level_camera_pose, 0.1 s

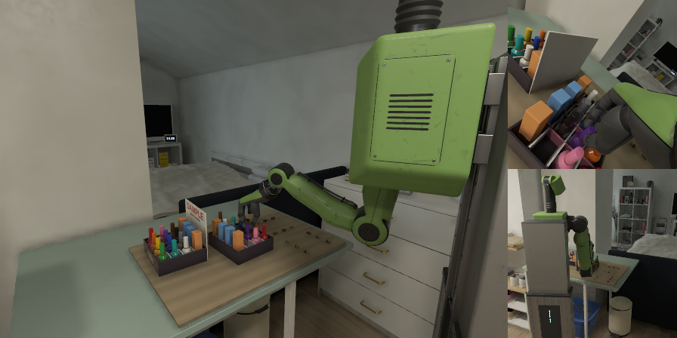R -17 391 870, -5 100 3, -80 -6 60, 7, tips 15 36 124, 24 58 125, 6 57 125, -10 43 55. Base. Camera 1310, 0 22 98, 100 0 0
R496598467495600503420494560007t500500500i500500500m500500500r500500500 B500500500

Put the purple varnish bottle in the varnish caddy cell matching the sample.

R496598467495600503421494560011t500498500i500503500m500503500
